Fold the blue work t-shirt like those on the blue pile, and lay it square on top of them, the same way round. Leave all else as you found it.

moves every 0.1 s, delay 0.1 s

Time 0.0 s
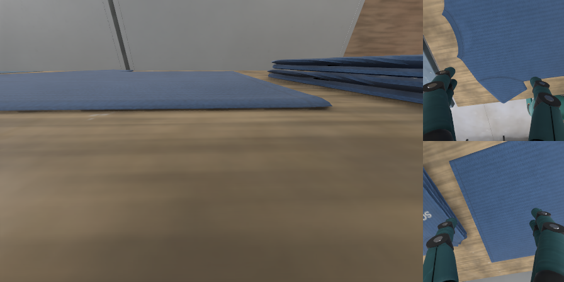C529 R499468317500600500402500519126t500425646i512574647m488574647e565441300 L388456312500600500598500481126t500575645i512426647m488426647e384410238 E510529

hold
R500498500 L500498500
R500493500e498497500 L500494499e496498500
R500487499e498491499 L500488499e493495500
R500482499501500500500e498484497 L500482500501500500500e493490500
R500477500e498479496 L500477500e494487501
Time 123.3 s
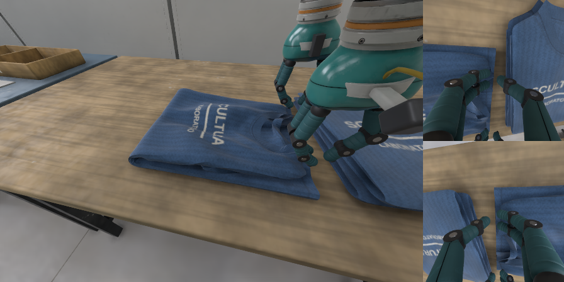C545 R544543286517598497404517521011t500485646i512514647m488513646e598479250 L553543328517599497596483480011t500514646i512486647m488487647e472476306 E522545

hold
R498494500500500502500t500493500i500507500m500507500 L498494501500500502500t500507500i500494500m500493500
R495488501501500504500t500485500i500515500m500515500 L496488502501500504500t500515500i500485500m500485500
R494486501501500505500t500479500i500521500m500521500 L495485502501500505500t500522500i500479500m500479500
R493487500501500505500 L494487501501500505500t500517500m500483500
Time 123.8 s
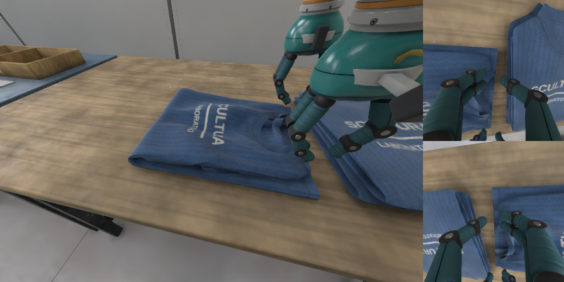C545 R542539287513599498403513521035t500473646i512525647m488525646e599478249 L551539329512599498597487479035t500527646i512475647m488475647e473473306 E522545

R492487500501500505500 L493488502501500504500
R492487501501500504500 L492488503501500504500
R492488501501500504500m500502500 L491488503501500505500i500498500
R491489501501500505500 L491488502501500505500
R490488501501500505500 L491487503501500505500
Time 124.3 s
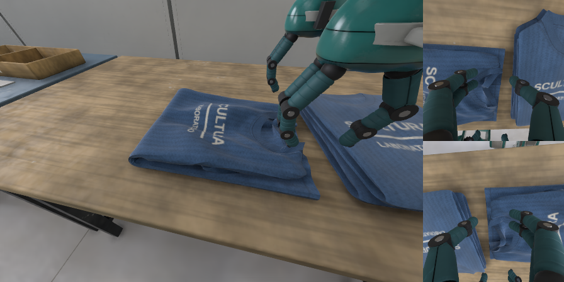C545 R538532287504600500402504521055t500464646i512535647m488535646e600476249 L546532330504600500598496479055t500537646i512465647m488465647e473468307 E522545

R491489500500500504500 L491489503500500504500
R494493500500500503500 L494493502500500503500
hold
R500500500
hold
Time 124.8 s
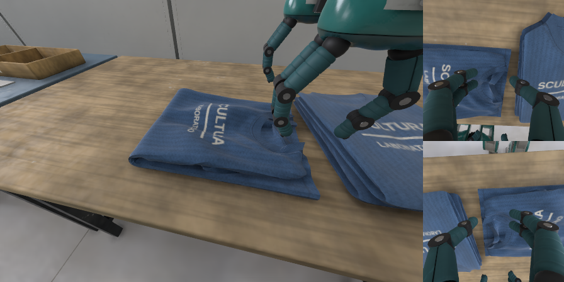C545 R535529287500600500402500521055t500464646i512535647m488536646e599475249 L544529331500600500598500479055t500537646i512464647m488465647e473466307 E522545

R500501500 L500501500
R500507501500500499500 L500506500500500499500
R500514502 L500513499
R500521504500500498500 L499521499500500498500
R500526505500500498500 L500525498
R500529504499500498500 L499528498499500498500
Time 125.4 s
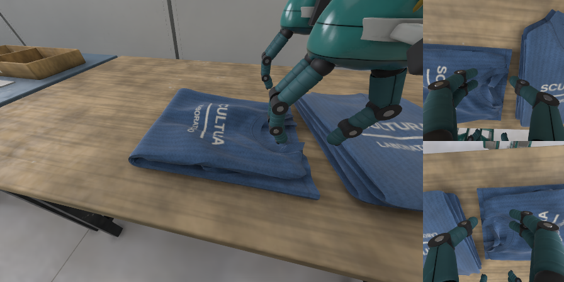C545 R535534288501600500402501521055t500463646i512535647m488536646e598478250 L544534331501600500598499479055t500537646i512464647m488464647e472469307 E522545

R500527504500500498500 L500527498499500497500
R500523503500500498500 L499524498
R500518503 L499519498
R500512502500500499500 L500512499500500499500
R500507501 L501508500
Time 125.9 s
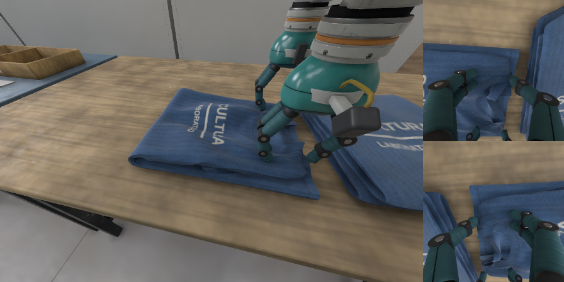C545 R535548290505600499402505521055t500463646i512535647m488536646e595485250 L544548330505600499598495479055t500537646i512464647m488464647e471477307 E522545

R500505500 L500505500
R500505499 L500505500
R500504498i500501500 L500503502
R499503496 L501502503
R500502495e502498500 L501501503
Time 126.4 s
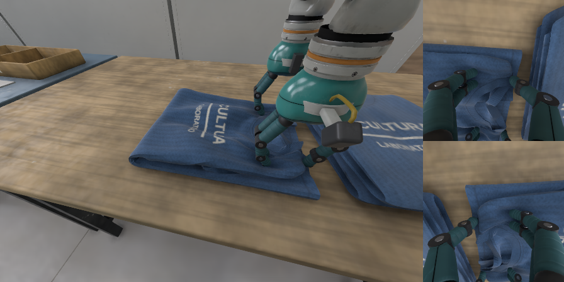C545 R535550290505600499402505521055t500463646i512535646m488535646e595486250 L544550330505600499598495479055t500537646i512464647m488464647e471478307 E522545

R500502494 L501502504
R500502494 L501502504
R499502494 L501502504
R499502493 L501502504
R500503494 L501502504
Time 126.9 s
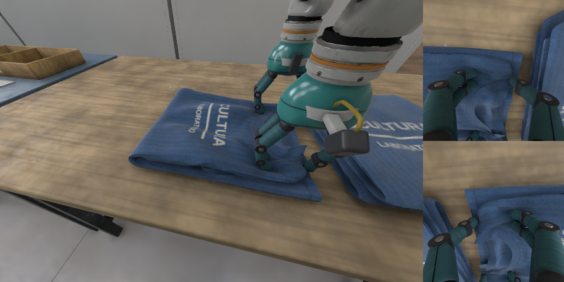C545 R535550288505600500402505521055t500463646i512535646m488535646e596486250 L544551332505600499598495480055t500537646i512464646m488465647e473478306 E522545

R501503496500500501500i500501501 L501503503501501501500m500499500
R501504497500499503500m500501501 L501503502501501503500
R501505497500499504500i500501501 L501504502501500504500
R501506497500500504500 L501505502501500504500
R500506497500500504500 L500506502501500504500
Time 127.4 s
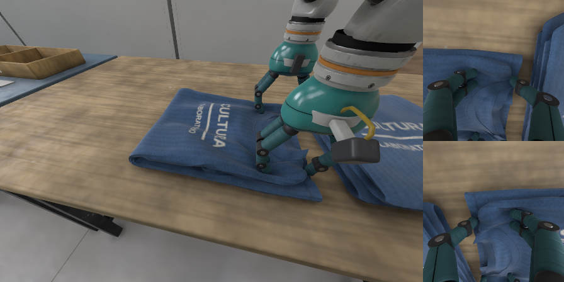C545 R535551287500600501402499522055t500463646i512536646m488536647e599487247 L545551332500600500598500480055t500537646i512464646m488464646e478478303 E522545

R500506497500499504500 L500506501501500504500
hold
R500505498m500501500 L499505502501501501500
hold
hold
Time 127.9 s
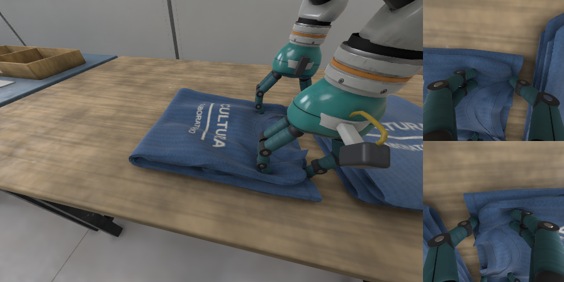C545 R535552287494600502403494522055t500463645i512536646m488535647e601488245 L545552332495600501598505479056t500537645i512464646m488464646e481478301 E522545

R499505498t500503500i500498501m500497500 L498505502t500497500i500503500m500503500
R497505499t500505500i500495500m500495500 L496506502t500495500i500505500m500505500
R496505499m500495500 L495505502
R496505499t500505500i500495500m500495500 L495505502t500495500i500505500m500504500
R497505499t500505500i500496501m500495500 L495505503t500495500i500504500m500504500
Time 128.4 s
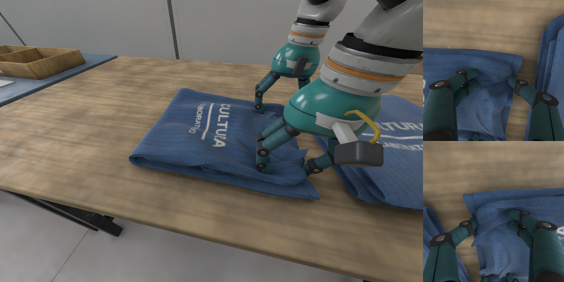C545 R534552287495600502403494521046t500467645i512530646m488530647e600488246 L544552332495600502598505479049t500534645i512468646m488468646e480478302 E522545

R497504499t500505500i500496501m500495500 L495505503t500495500i500504501m500504501
R497504499t500505500i500496501m500495500 L495505502t500495500i500504501m500504501
R496505500t500505500i500496501m500495500 L495505502t500495500i500504501m500504501
R496505500t500505500i500496501m500495500 L495505502t500495500i500504500m500504500
R497505499t500505500i500496501m500495500 L495505502t500495500i500504500m500504500
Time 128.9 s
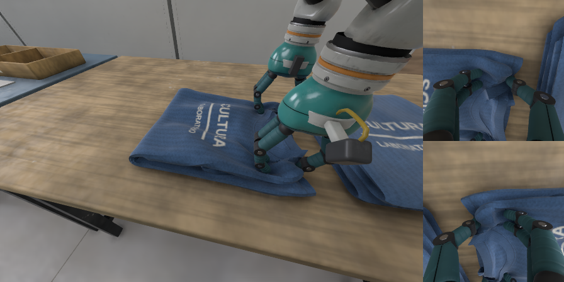C545 R532551288495600502402494521034t500472646i512524646m488523646e598488247 L542552333495600502598505479038t500529645i512474646m488474646e478478304 E522545

R497504499t500505500i500497501m500496500 L495505502t500495500i500504500m500504500
R497504500t500505500i500497501m500496500 L495504502t500495500i500504501m500504501
R497504500t500506500i500497501m500496501 L494504502t500495500m500503501
R497504500t500506500i500497501m500496501 L494504501t500495500i500503501m500503501
R496504500t500506499i500497501m500496500 L495505501t500494500i500504501m500504501
